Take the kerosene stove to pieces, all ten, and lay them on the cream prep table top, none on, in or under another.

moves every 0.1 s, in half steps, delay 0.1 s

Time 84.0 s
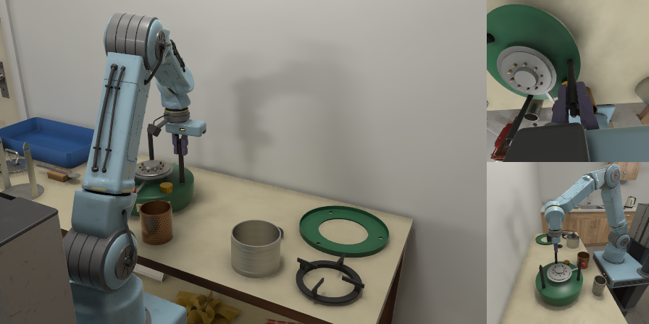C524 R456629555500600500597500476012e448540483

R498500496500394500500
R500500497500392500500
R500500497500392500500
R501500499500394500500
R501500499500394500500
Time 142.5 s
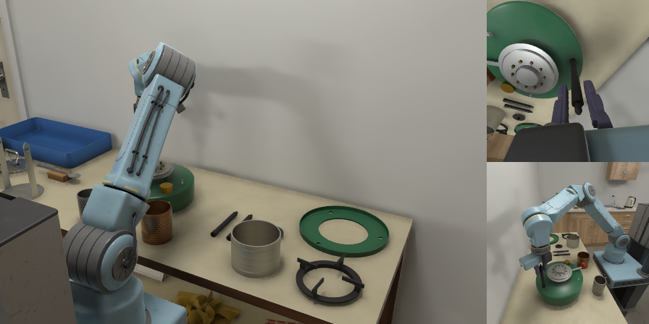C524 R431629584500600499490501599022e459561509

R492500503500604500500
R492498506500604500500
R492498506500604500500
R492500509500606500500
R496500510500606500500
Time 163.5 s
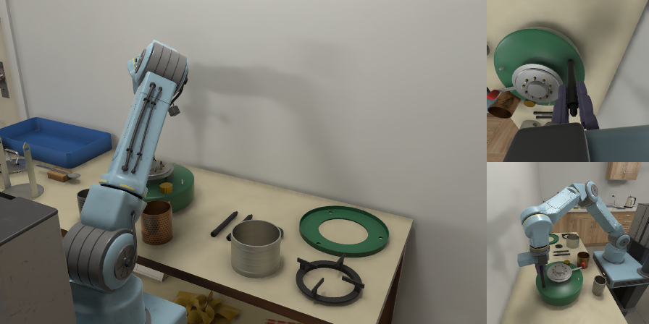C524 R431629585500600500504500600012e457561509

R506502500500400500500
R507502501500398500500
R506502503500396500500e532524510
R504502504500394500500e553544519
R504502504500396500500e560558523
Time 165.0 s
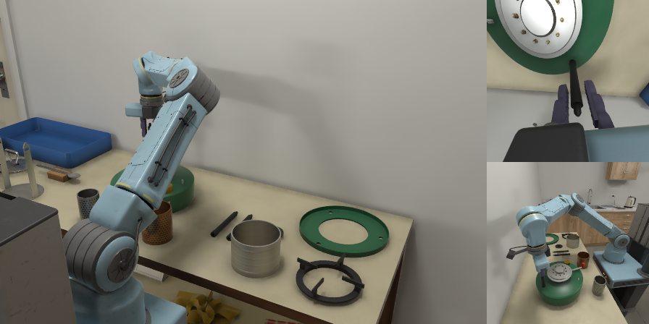C524 R434629586499600496404500529023e471574515

R495498493479580511500
R495498493477586517500e515520508
R494498495477590522500e533524500
R494498495480590528500
R491496495486586530500e550500469
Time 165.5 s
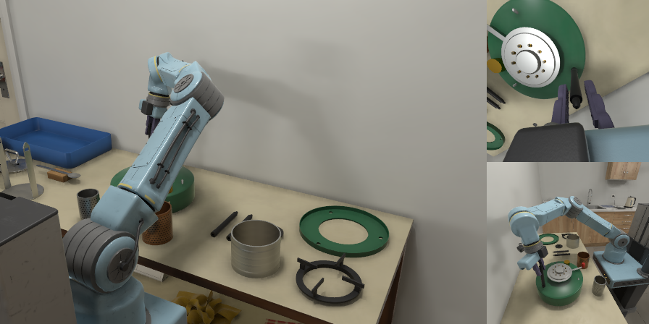C524 R432628584476596486448500585023e473578516

R490496496492584533500e556492459
R489496501497582533500e563494452
R492498503501578531500
R493498502504572531500
R493496502508568529500
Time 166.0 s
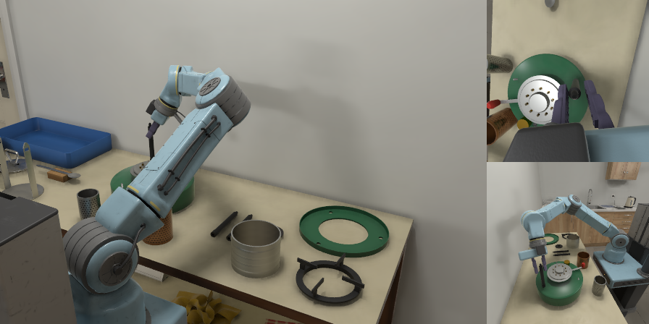C524 R429627584445582516527500596023e491576502

R494496503512564525500
R494496503514558521492
R500498503509536514500
R505500507503514506477
hold
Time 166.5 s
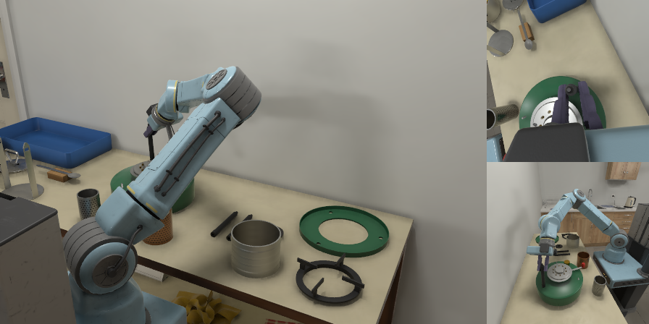C524 R429627585445571545564500577014e494569492

hold
hold
R500500500500498500500
R500500500500490500500
R501498499500482500500
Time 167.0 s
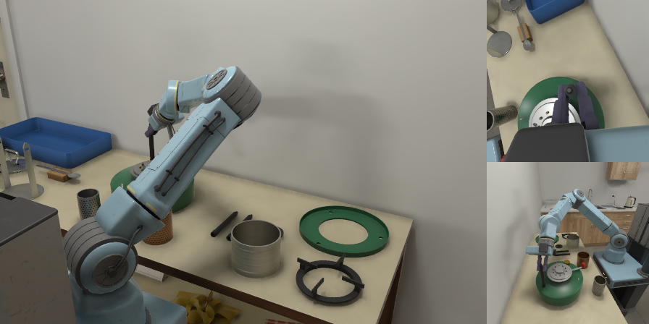C524 R429627586444571543561500579012e494571493

R501498499499478501500
R500496497500478500500
R500496497500486500500
hold
R500500500499498501500
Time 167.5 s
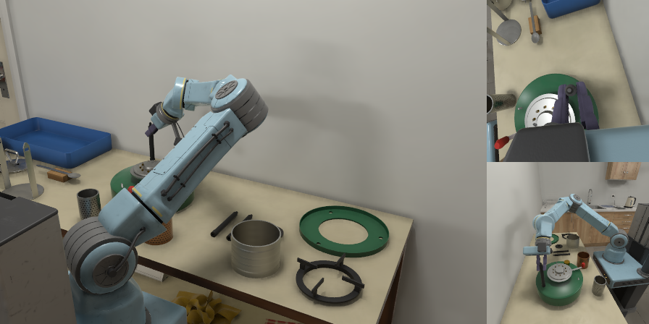C524 R430626585439571535549500587012e498576495

hold
hold
R499476499
R500452500
R500444500
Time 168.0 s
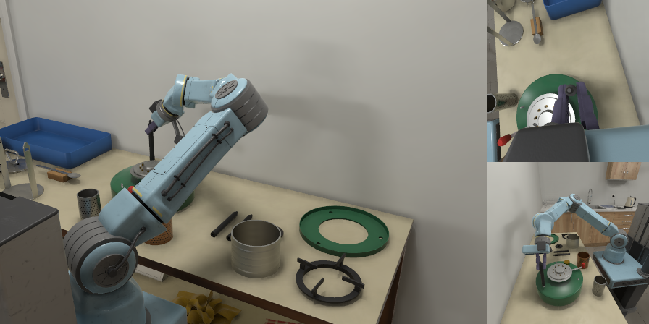C524 R429623585438571534549500587012e497576495

R500454500
R500472500
hold
hold
hold
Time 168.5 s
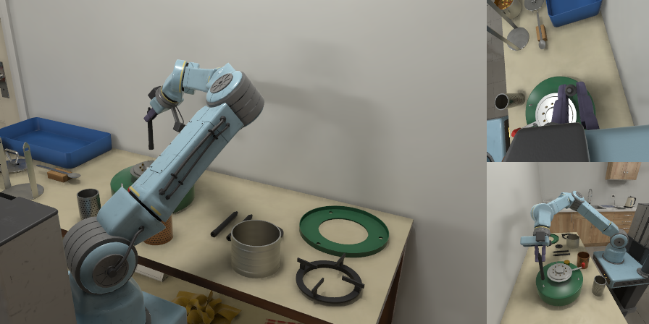C524 R430614585438571534549500587012e495572494

R515492489497508494500
R533482476492516485500
R553476457485526475500e469428442
R571480446475536469500
R579494440469540466500
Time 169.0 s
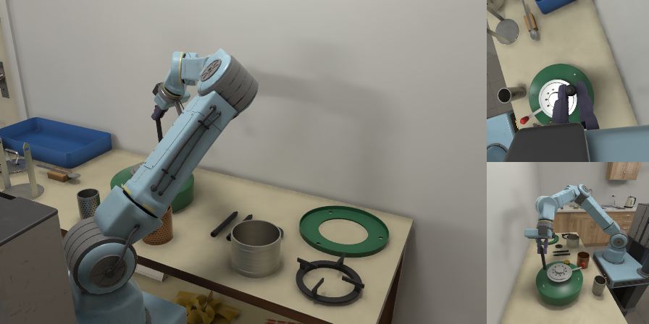C524 R438611579454581536562500579012e492563486

R578506441466542466500
R574518443462544468500
R570526442459544471500
R561534445458544475500
R557542446455544478500e478500524
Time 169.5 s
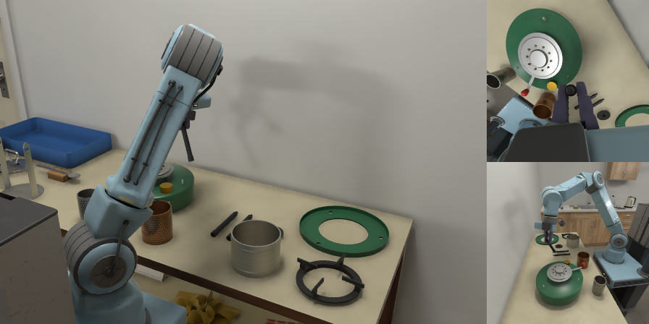C524 R460616561493599512590501544012e473546476

R549546450454544482500
R546552453451544485500
R540556456451544491500
R539562457450546495500
R536566460449546499500
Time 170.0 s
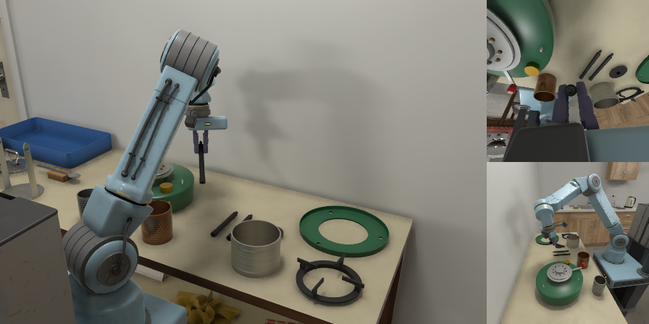C524 R471628549501596474600501507012e473550485

R531572463451544504500
R525582466452544508500e549576556
R523588469455544511500e556584551
R519594477465540511500e554582539
R513592482478532509500e548572528
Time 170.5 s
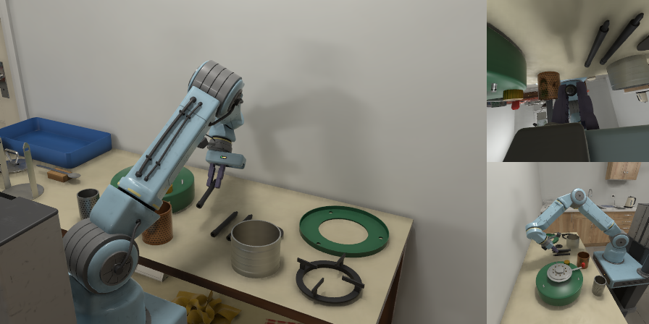C524 R479650540477576439594500465012e484568500

R508578488490518505500e533556520
R504560496496506502500e520540513
R500536500
R500518500
R499506499
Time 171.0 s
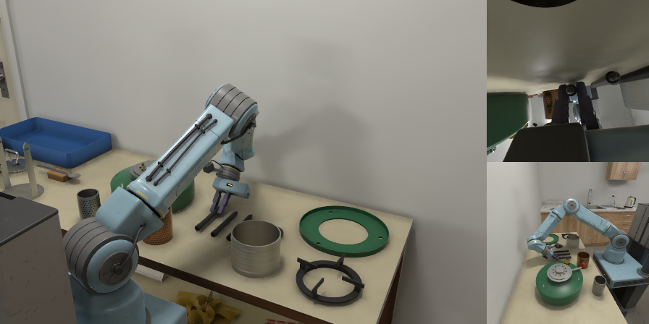C524 R481666538467570437589500454012e493582505

hold
hold
R496500502500500500514
R494498503500500500509
R494498503
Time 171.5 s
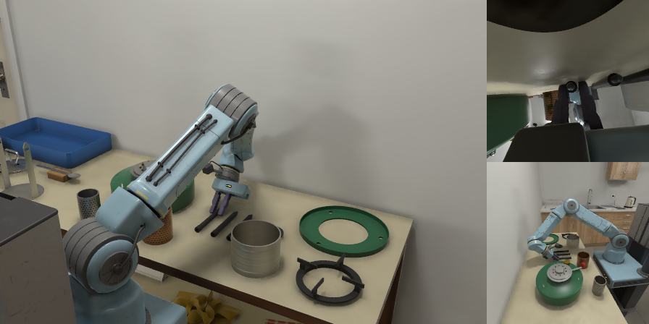C524 R480667538467570437589500454022e492582505

hold
R500500500
hold
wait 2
R500480500
R500456500504500498515
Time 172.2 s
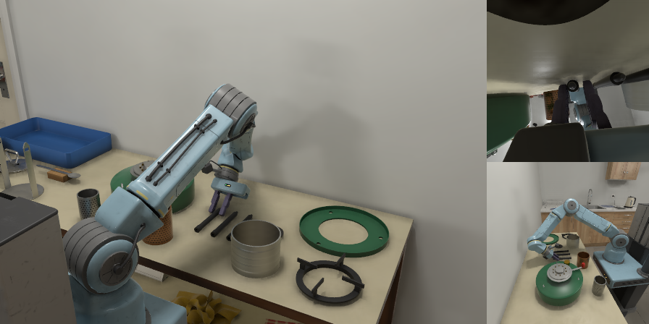C524 R480666538467570437589500454021e492582505

R500432500515500492500
R503416503528500485527
R504406504536500481500
R503404506539500481517
R503406506536502481500e458420424
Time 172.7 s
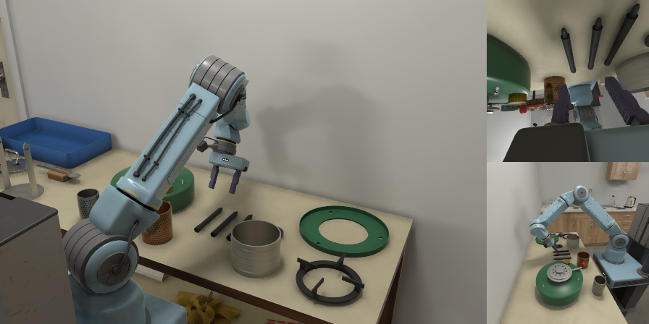C524 R480643539478588457589500454058e483559490

R505408507533500482514e458430427
R504428504526500486500
R500454503518500492500
R501478501510500495500
hold
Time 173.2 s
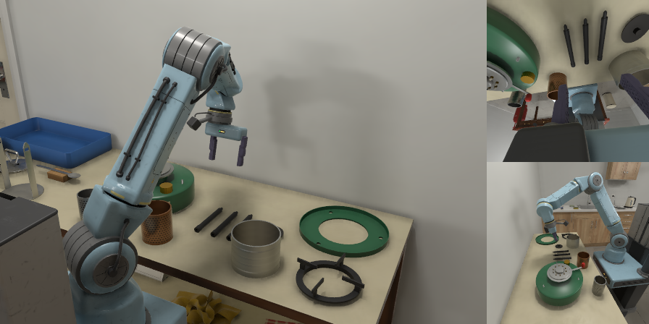C524 R481626540488597477589500454072e476547478

hold
hold
hold
hold
hold
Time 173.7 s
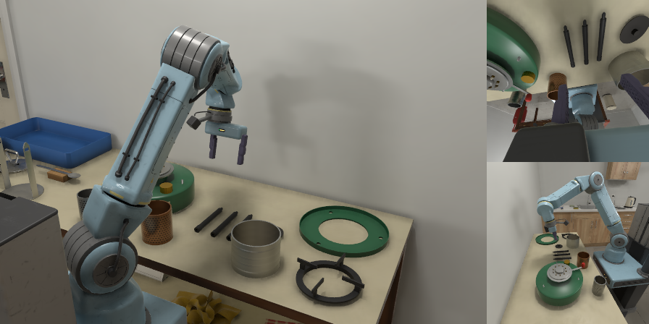C524 R481626540488597477589500454072e475546477

hold
hold
hold
hold
hold
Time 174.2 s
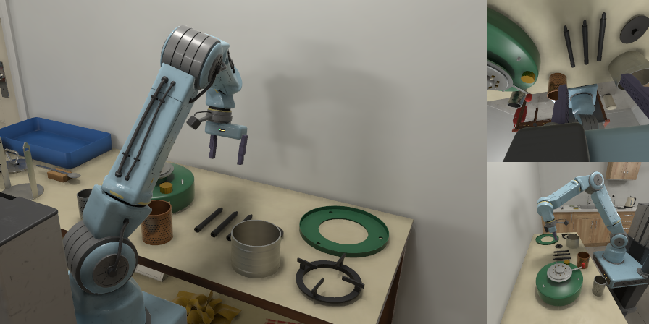C524 R481626540488597477589500454072e475547477

done
